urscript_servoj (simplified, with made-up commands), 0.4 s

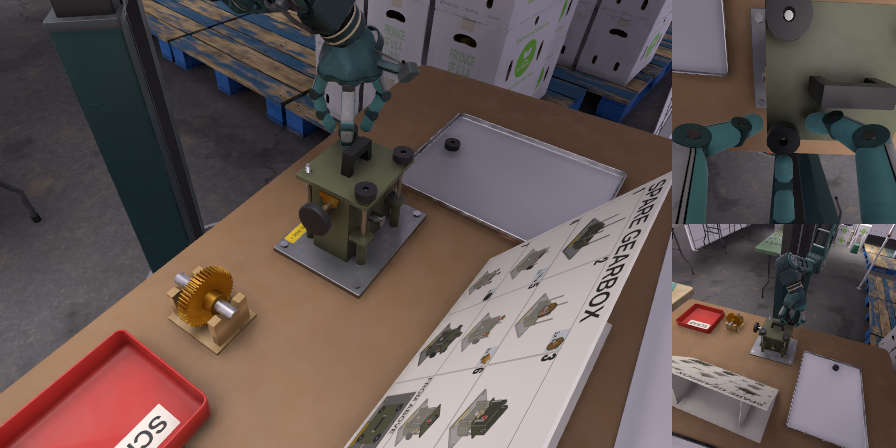R joints 70 6 104 41 -102 106, 262 -287 166, 0 0 -100, -96 -27 0, 47, tips 0 -31 152, 28 16 153, -27 16 152. Torso joints 805. Base. Camera 120 -893 571, 14 69 -70, 98 -19 1
servoj([1.2143, 0.0987, 1.8094, 0.7146, -1.7771, 1.8553])
rq_move(174)
set_thumb([0.000, -0.031, 0.152])
set_index([0.028, 0.016, 0.153])
set_middle([-0.027, 0.016, 0.152])
set_torso([0.805])
set_base([0.000, 0.000, 0.0000])

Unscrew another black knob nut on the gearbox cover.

servoj([1.1348, -0.0319, 1.9580, 0.4205, -1.3663, 2.5021])
rq_move(173)
set_thumb([0.000, -0.032, 0.153])
set_base([0.000, 0.000, 0.0002])
